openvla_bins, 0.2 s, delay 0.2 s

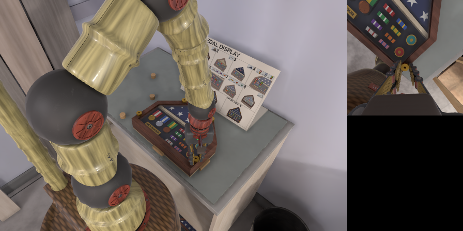R 86 159 939, 1 67 74, 100 -4 2, 23. Base. Camera 909, 0 -67 -74

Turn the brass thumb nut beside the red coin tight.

128 128 128 129 189 195 35 128 128 128
